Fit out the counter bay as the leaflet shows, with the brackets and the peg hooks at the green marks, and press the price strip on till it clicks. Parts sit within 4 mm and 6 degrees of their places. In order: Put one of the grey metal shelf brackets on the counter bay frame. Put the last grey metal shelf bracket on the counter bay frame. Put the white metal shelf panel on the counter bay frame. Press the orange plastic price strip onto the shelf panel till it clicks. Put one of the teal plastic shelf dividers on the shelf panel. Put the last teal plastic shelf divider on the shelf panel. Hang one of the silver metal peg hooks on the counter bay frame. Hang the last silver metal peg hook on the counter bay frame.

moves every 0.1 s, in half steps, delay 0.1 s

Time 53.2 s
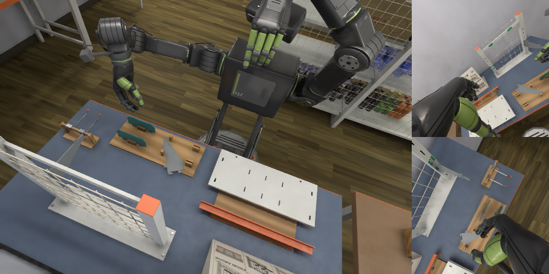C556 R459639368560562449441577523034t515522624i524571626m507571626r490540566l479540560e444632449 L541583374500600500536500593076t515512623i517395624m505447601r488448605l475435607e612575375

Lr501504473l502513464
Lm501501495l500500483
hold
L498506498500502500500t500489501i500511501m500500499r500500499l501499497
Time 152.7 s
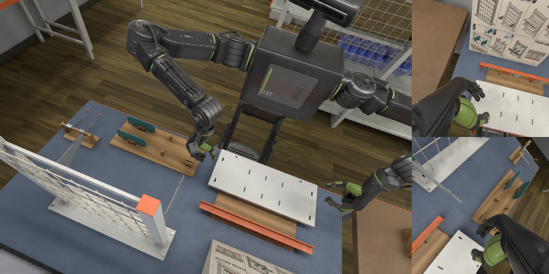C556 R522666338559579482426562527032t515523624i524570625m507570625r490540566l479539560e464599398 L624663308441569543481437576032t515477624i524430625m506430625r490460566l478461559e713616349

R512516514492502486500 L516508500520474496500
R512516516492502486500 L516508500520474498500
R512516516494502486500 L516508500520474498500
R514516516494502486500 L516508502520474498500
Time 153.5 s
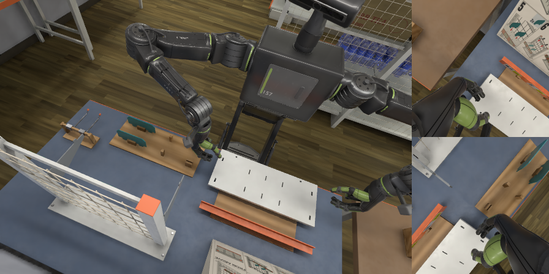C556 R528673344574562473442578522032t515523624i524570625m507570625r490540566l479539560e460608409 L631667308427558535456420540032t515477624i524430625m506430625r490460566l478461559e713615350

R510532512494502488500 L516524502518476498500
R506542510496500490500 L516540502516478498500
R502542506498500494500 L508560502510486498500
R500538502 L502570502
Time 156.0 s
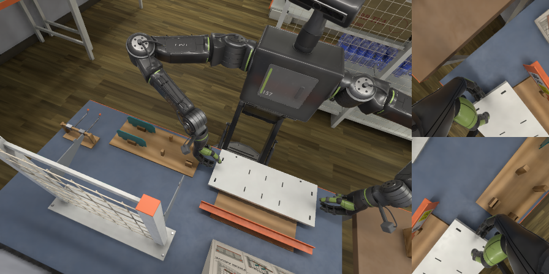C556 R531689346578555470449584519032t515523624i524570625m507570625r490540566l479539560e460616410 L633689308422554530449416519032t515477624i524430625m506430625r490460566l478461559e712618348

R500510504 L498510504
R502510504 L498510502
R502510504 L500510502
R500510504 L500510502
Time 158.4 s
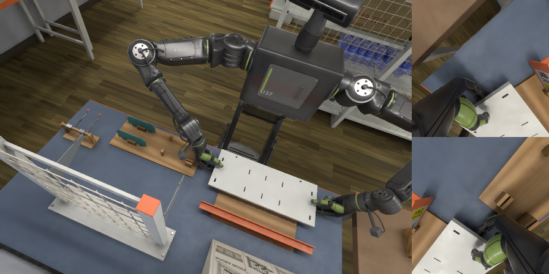C556 R535698346586539467463592514032t515523624i524570625m507570625r490540566l479539560e460622411 L630698310414540533463408514033t515477624i524430625m507429626r490460566l478461559e711621345

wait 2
Rm500499500 L500500502500500498500t500499500i500501500m500501500
Rt500504500i500496500m500495500 Lt500495500i500505500m500506500
R498498502 L500498502
Rt500504500i500496500m500495500 Lt500496500i500505500m500506500
R498498502t499503500i500496500m500495500 Lt500496500i500505500m500506499
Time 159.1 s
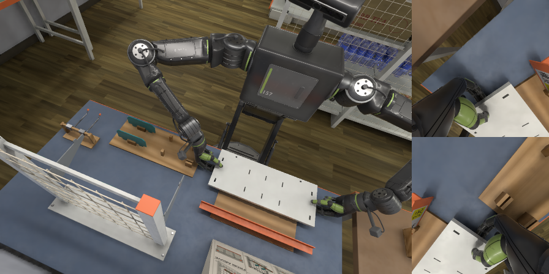C556 R534698346586539467463592514026t516526624i524567625m507566625r490540566l479539560e460622411 L630699310415541533462409514025t515473624i524434625m507434626r490460566l478461559e711621345

Rt499503500i500496500m500495500 Lt500496500i500505500m500506499
Rt500503500i500496500m500495500 Lt500496500i500505500m500506500
Rt500504500i500496500m500499500 Lt500496500i500505500m500505500
Ri500496500 Lt499496500i500505500m500499500
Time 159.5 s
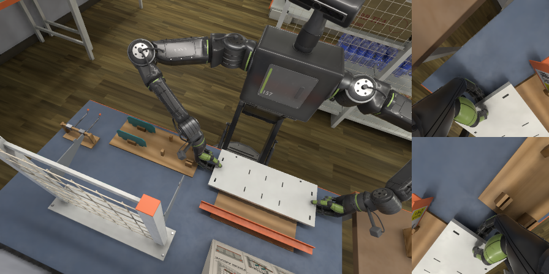C556 R534698346586539467463592514017t515530624i524562625m507561626r490540566l479539560e460622411 L630699310415541533462409514013t516468624i524440626m507440626r490460566l478461559e711621345

Rt500504500i500495500 Lt499496500i500501500
Rt500504500i500501500 Lt500493498i499505498m499506498
Lt502481493i497511496m499513495r500500498l501500498
Rt500504500 Lt504471487i496517493m499518492r500500497
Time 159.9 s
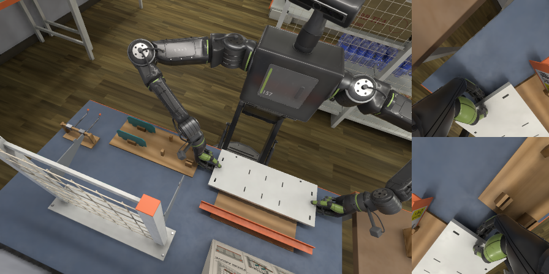C556 R534698346586539467463592514012t515534624i524561626m507562626r490540566l479539560e460622411 L630699310415540533462409514011t515466625i524441626m506440626r490460566l478461559e711621345

Rt501506498i499493499m499495498r500500499l500500499 Lt504470485i496518492m499517491l501500497
Rt502518493i498487496m499489495r500500497l500500497 Lt504469485i497518492m498518491r500500497
Rt504529486i497482493m499484492 Lt504470486r500500497l500500498
Rt504529486i497483493m499484492r500500497l501500497 Ll500500498
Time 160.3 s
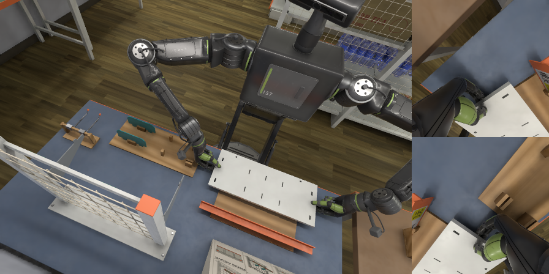C556 R534698346586539467464592514009t515537624i524560626m506561625r490540565l479539559e460622411 L630699310415540533462408514007t515464623i523442625m506442626r490460562l479461557e711621345

Rt504529486i497483493m499484492r500500497l501501498 Lr500500497l500500498
R498496502r500500497l501501498 L500494502
R498492502i497482493r500500497l500500498 L500490502m504518490r500499497l500499498
R498486504r500500497l500500498 L500484502
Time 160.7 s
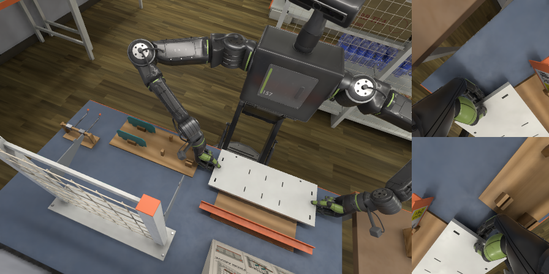C556 R534698346586539467464592513007t515538623i523560625m506560625r490540561l479540555e460622411 L630698310415540533462408514007t514464624i523442625m501442626r491460559l479460554e711621345

R498482504 L500480502
R498478502r500501498l500501498 L502478502t502470486i496518492r499499499l500499498
R498474500 L502476500
R498474502 L500476500
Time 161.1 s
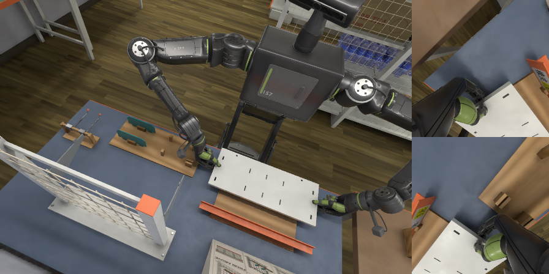C556 R534695346586539467464592514007t515538623i523560626m506560625r490540558l479540553e460621412 L630695310415540533462408514007t516464624i523442625m508442626r490459557l479459552e711620346

R500478506t503528486r499501499l500501499 L500478502i499519492m497517491r500499499
R500484506 L500482502
R500486502 L502486502
Rt503527487r500501499 Li496518492m504518490r500499499
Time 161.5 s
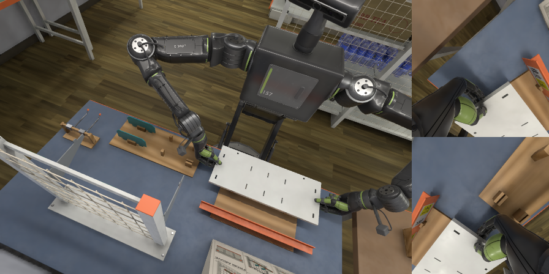C556 R534691346586539467464592514007t515538623i523560626m506560625r490541557l478542552e459619414 L630691310415540533462408514007t514464624i524442626m501442626r490458556l478459551e712619347

hold
hold
R498486502 L500486500t503472487m505518490
R496474500t502524489i498483493m500486493r500501499 L498474498t503474488i497518493
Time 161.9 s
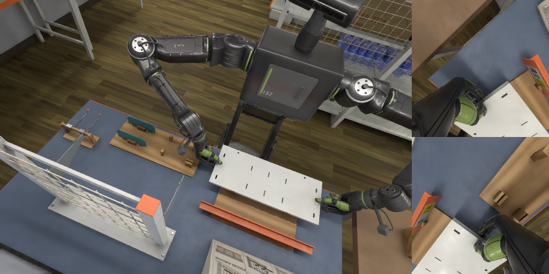C556 R534690346586539467464592514007t515538623i523560626m506560625r490542556l478542551e459619414 L630691310415540533462408514007t514464624i523442626m500443626r490457556l478459551e712619348

R494460498t502523489 L496462496t502475489i497517493m503517491
R494452498t502522490i498484494 L496454494t501476490m498515492
R496446496i498485495m498487494 L496442492t502477490i497515493
R498442494t502522491i498486495 L498436492t503477491i497515494
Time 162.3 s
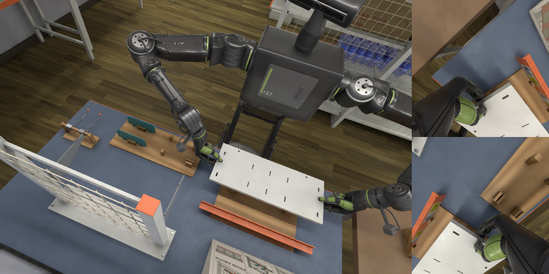C556 R533682345586539467464592514007t515537623i524559625m507560625r490543556l478542551e459616416 L629682308415540533462408514007t514464623i524442626m508442626r490457556l478459551e713617348

R498436494 L500436492
R496434494t503521491e502476504 L500436492t503478491
R494436494i497487495e500474506 L498434494i497514494
R494438494 L498434496
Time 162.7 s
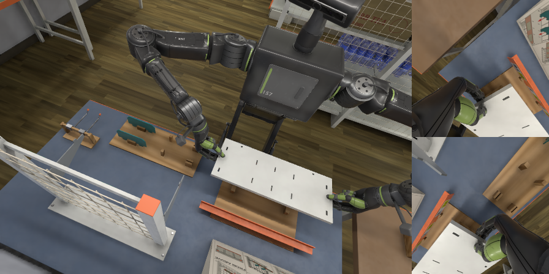C556 R533670343586539467463592514007t514537623i525559626m506560626r490543556l478542551e459612417 L628670306415540533462409514007t514464624i524443625m509442626r490457556l478459551e713616349

R492442494 L498440498
R494448498 L498448500
R496458500 L498458500
R496468500 L500470500t505478491
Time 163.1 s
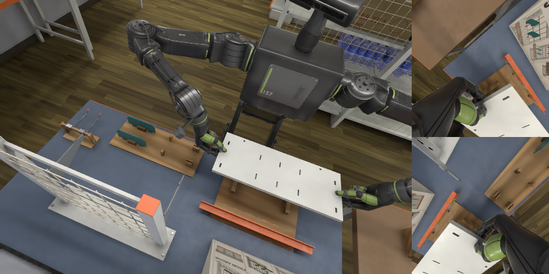C556 R532658342586539467463592514007t514537623i525559626m506560626r490543556l478542551e459609418 L628658306415540533462409514007t514464624i524443625m509442626r490457556l478459551e713615349

R498482500 L502484500
L502492502
hold
hold
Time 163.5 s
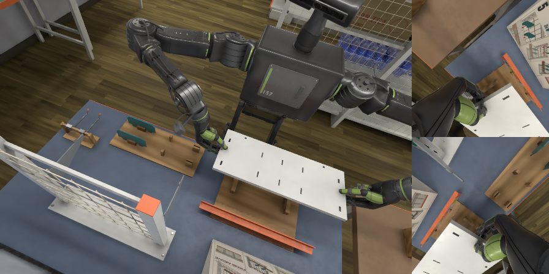C556 R532654341586539467464592514007t514537623i525559626m506560626r490543556l478542551e459608418 L628654305415540533462408514007t515465624i524443625m509442626r490457556l478459551e713615348

hold
B500496500
Lt505478491i497513495m496516491 B500488500
B500479500
B501470500
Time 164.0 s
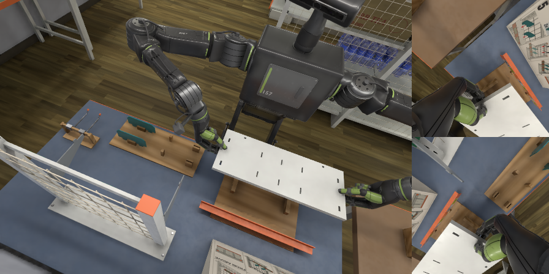C556 R531654341586539467463592514007t514537623i525559626m506560626r490543556l478542551e457608419 L627654306414540533463408513007t515464624i524443625m508442626r490457556l478459551e711615349

Rt503521492i497486494 B501462500
B501455499
B500450499
B500445500
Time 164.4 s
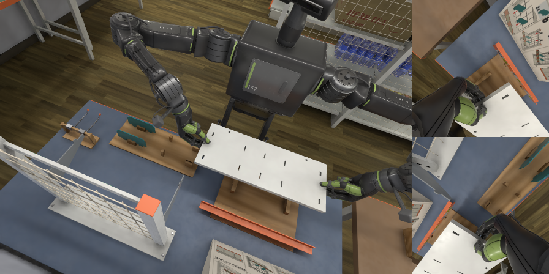C556 R515654347586539467464592514008t515537624i524559625m506560625r490543556l478542551e442608425 L611654312415540533462408514007t514464624i524442626m505442626r490457556l478459551e696615354

R500496504 B501440500
B501437499
B501435499
B501434500
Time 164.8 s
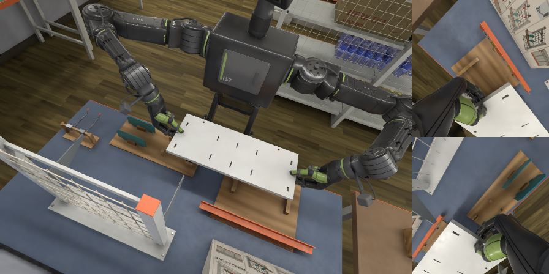C556 R487654358586539467464592514008t515537624i524559625m506560625r490543556l478542551e412608436 L583654322415540533462408514007t514464624i524442626m505442626r490457556l478459551e665615366

B501435500
B501437500
B501440499
Lt507478491i497514494 B501444499
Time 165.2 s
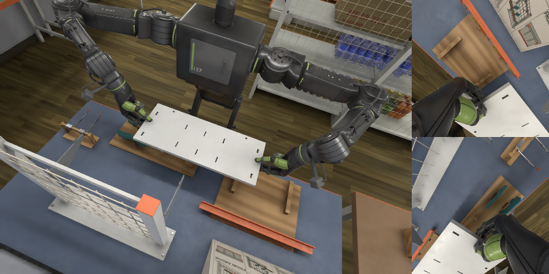C556 R461654368586539467464592514008t515537624i524559625m506560625r490543556l478542551e386608446 L556654332415540533462408514007t514464624i524442626m505442626r490457556l478459551e639615375

B500449500
L504498500 B500455500
B501462500
B501469500
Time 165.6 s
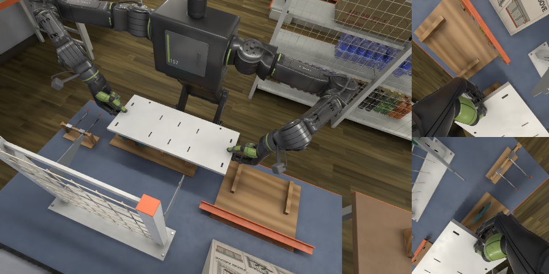C556 R440654376586538466464592514008t515537624i525559626m506559625r490543556l478542551e367608453 L535654339415540533462409514007t515464624i523442626m505442626r490457556l478459551e620615382

B500477500
B500486499
Ri496485494m500488494 B500494500
hold
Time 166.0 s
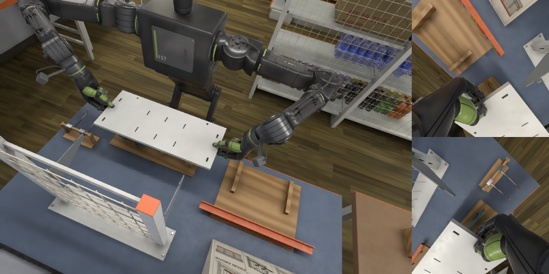C556 R432654378586538466464592514008t515537624i525559626m506559625r490543556l478542551e360608455 L527654342415540533462409514007t515464624i523442626m505442626r490457556l478459551e613615385

Lt506479492m500517490
hold
hold
hold
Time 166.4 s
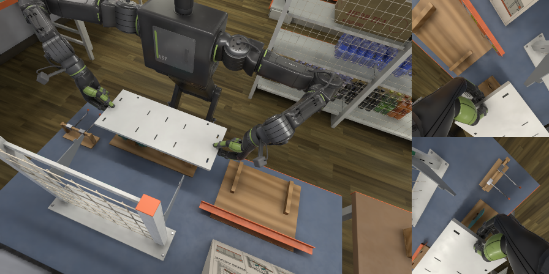C556 R433654378586539467464592514008t515537624i522559626m506559625r490543556l478542551e360608456 L528654342415540533462408514007t517465624i523442626m510443626r490457556l478459551e613615385

Lt502478492
hold
hold
R492498496 L492496496
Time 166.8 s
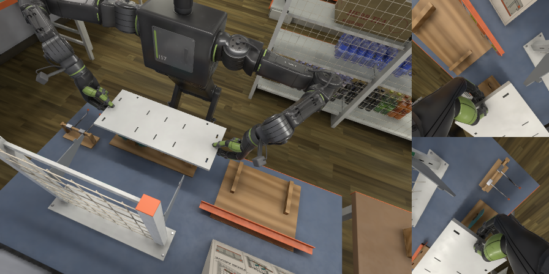C556 R432654378586539466464592514008t515537624i522559626m506559625r490543556l478542551e360608456 L528654342415540533462408514007t517465624i523442626m510443626r490457556l478459551e613615385

R484498490 L482496490
R474496482498500500500 L472496484498500500500
R464496475 L466494477
R456496469498498502500 L460494471498498500500
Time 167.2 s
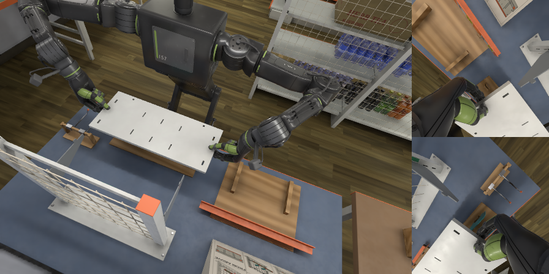C556 R427654374586538466464592513008t515537624i522559626m506559625r490543556l478542551e360608455 L523654338414540533463408514007t517465624i523442626m510443626r490457556l478459551e610617379

R453494465 L458496467496498500500
R453494465498500502500 L459496465i498513495m495517490
R455496465498500502500 L461496463
R461498461496500502500 L465496459496498500500
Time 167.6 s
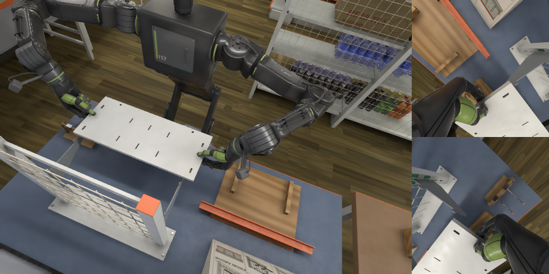C556 R417653366586538467463592511008t515537624i522559626m506559625r490543556l478542551e360608452 L513654330414540532463408515007t517465624i523442626m510443626r490457556l478459551e602621368

R469500456 L471498456
R473500452498500502500e507494458 L475498454
R475500452498500502500t501521492m499489495e507494462 L477500454498500500500
R475498456e507496466 L477500456496500500500
